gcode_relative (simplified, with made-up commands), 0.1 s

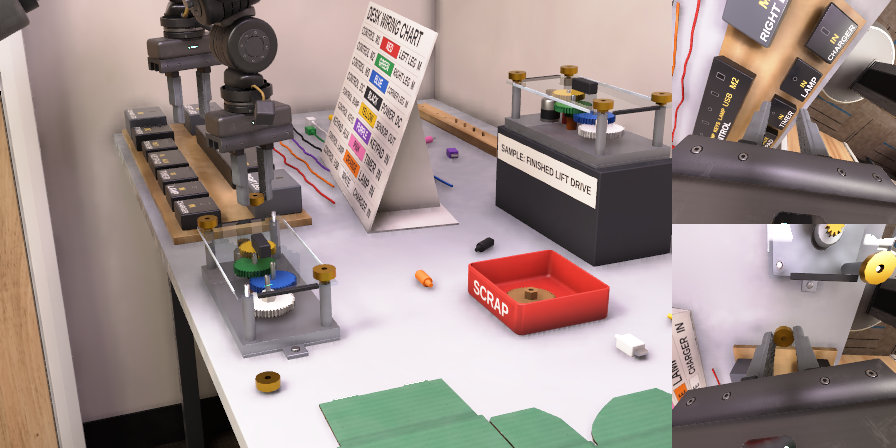R 480 -42 884, 1 0 -100, -96 -29 -1, 25. L 434 192 953, 0 0 -100, -94 -33 0, 35. Base. Camera 251 -1207 1272, 27 90 -35, 95 -30 -3

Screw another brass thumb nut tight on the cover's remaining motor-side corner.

T1 G91 G1 X1.3 Y-2.5 Z7.9 A-0.4 B0.1 C3.2 S20.5
